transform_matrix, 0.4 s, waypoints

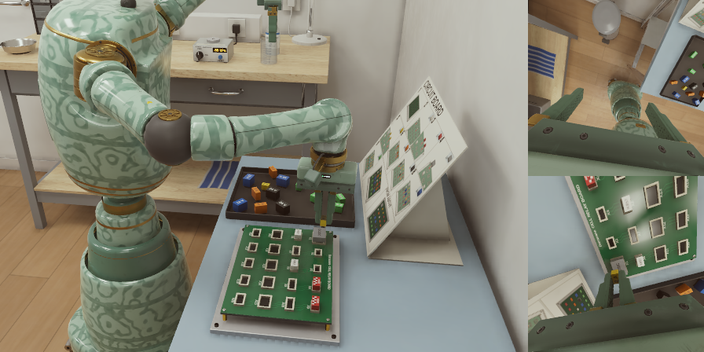R 549 -393 88, 0 1 -100, -99 17 0, 11. L 427 210 317, 0 0 -100, 0 -100 0, 110. Base. Camera 461 -1265 654, -3 88 -48, 100 4 0
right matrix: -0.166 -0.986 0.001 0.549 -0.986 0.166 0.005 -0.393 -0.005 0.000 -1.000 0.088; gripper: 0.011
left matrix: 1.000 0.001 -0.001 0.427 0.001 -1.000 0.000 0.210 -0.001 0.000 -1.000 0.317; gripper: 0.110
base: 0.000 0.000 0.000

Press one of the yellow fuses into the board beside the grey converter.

right matrix: -0.094 -0.996 -0.004 0.539 -0.996 0.094 0.000 -0.442 0.000 0.004 -1.000 0.074; gripper: 0.000
left matrix: 1.000 0.001 0.000 0.428 0.001 -1.000 0.000 0.211 0.000 0.000 -1.000 0.317
